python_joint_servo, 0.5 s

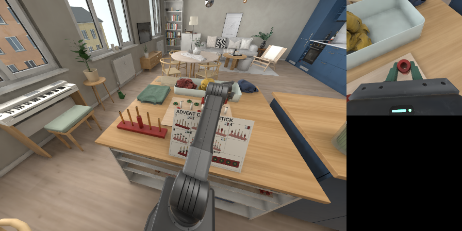R joints 8 70 33 -16 37 -156, 917 -219 105, 62 -25 -75, -38 -93 0, 32. Torso joints 455. Base. Head 15 40. Camera -84 21 666, 74 19 -65, 25 -97 0
arm.servo_j([0.138, 1.229, 0.568, -0.278, 0.647, -2.728])
arm.gripper.move(0.032)
torso.move(0.455)
base.move(0.000, 0.000, 0.000)
head.move(0.256, 0.700)

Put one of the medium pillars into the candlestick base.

arm.servo_j([0.075, 1.042, 0.886, -0.389, 0.536, -2.578])
arm.gripper.move(0.025)
head.move(0.253, 0.700)
